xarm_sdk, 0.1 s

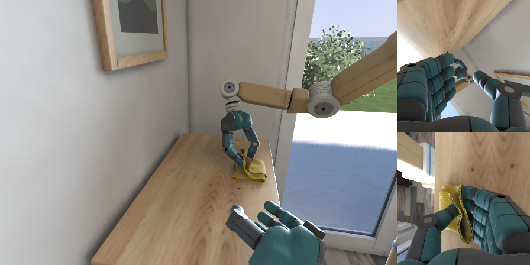R 501 -312 1008, -26 41 -87, 96 1 -28, 0, tips 0 -18 182, 43 7 184, 14 7 184, -14 7 184, -43 7 184. L 475 68 1061, 43 -88 -21, 79 26 55, 40, tips 0 35 181, 43 -31 184, 14 -31 184, -14 -31 184, -43 -31 184. Camera 506 472 1423, 19 -91 -38, -98 -20 0
right.set_servo_cartesian([501.2, -311.9, 1007.9, -162.0, -23.2, 83.3])
right.set_gripper_position(0)
right.move_thumb(0.0, -18.0, 182.4)
right.move_index(42.7, 6.9, 183.9)
right.move_middle(14.2, 7.0, 183.9)
right.move_ring(-14.2, 7.0, 183.9)
right.move_little(-42.7, 6.9, 183.9)
left.set_servo_cartesian([475.0, 67.7, 1061.2, 110.9, 53.8, 43.2])
left.set_gripper_position(217)
left.move_thumb(0.0, 34.6, 180.7)
left.move_index(42.7, -31.1, 183.9)
left.move_middle(14.2, -31.1, 183.9)
left.move_ring(-14.2, -31.1, 183.9)
left.move_little(-42.7, -31.1, 183.9)

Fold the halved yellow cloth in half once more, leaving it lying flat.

right.set_servo_cartesian([501.2, -312.4, 1008.3, -161.9, -22.9, 83.3])
right.move_thumb(0.0, -7.3, 178.2)
right.move_index(42.7, 4.0, 182.7)
right.move_middle(14.2, 4.0, 182.7)
right.move_ring(-14.2, 4.0, 182.7)
right.move_little(-42.7, 4.0, 182.7)
left.set_servo_cartesian([474.8, 67.7, 1061.2, 110.7, 53.9, 43.1])
left.set_gripper_position(218)
left.move_thumb(0.0, 34.8, 180.6)
left.move_index(42.7, -30.9, 183.8)
left.move_middle(14.2, -30.9, 183.8)
left.move_ring(-14.2, -30.9, 183.8)
left.move_little(-42.7, -30.9, 183.8)
